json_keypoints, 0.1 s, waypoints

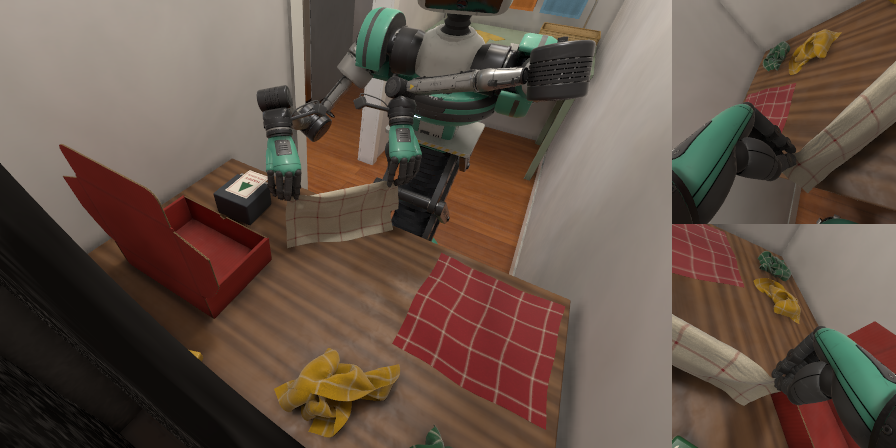R 548 -172 175, 7 6 -100, 71 70 9, 0, tips 13 41 124, 22 49 125, 2 48 125, -13 47 122, -28 49 110. L 369 9 177, 8 4 -100, -82 -57 -9, 0, tips 15 -38 125, 21 -50 126, 3 -46 125, -13 -47 122, -28 -49 109. Base. Camera 1042 218 694, -63 -34 -70, -51 86 4
{"right": {"points": [539.8, -178.6, 294.1, 540.9, -178.5, 173.6, 555.0, -164.6, 175.4], "thumb": [13.1, 40.9, 123.5], "index": [21.5, 48.7, 125.2], "middle": [2.0, 48.0, 124.9], "ring": [-12.8, 47.2, 121.8], "little": [-27.6, 49.0, 109.5]}, "left": {"points": [359.1, 3.6, 296.0, 360.5, 3.0, 175.6, 376.8, 14.3, 177.4], "thumb": [15.3, -37.6, 124.9], "index": [21.1, -50.1, 125.6], "middle": [2.5, -45.7, 125.2], "ring": [-12.8, -46.8, 121.8], "little": [-27.9, -49.1, 109.3]}, "base": [0.0, 0.0, 0.000]}

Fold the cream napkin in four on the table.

{"right": {"points": [555.5, -163.0, 274.9, 556.7, -162.8, 154.5, 571.0, -148.9, 156.3], "thumb": [18.9, 72.1, 107.2], "index": [18.4, 29.5, 115.4], "middle": [4.5, 39.9, 120.2], "little": [-27.7, 49.9, 109.5]}, "left": {"points": [375.0, 19.7, 276.9, 375.5, 18.8, 156.5, 392.1, 29.8, 158.1], "thumb": [19.5, -73.2, 106.8], "index": [19.2, -30.8, 116.2], "middle": [5.4, -36.8, 119.5], "ring": [-12.8, -47.5, 121.8], "little": [-27.5, -49.8, 109.2]}, "base": [-0.4, 0.2, 0.000]}
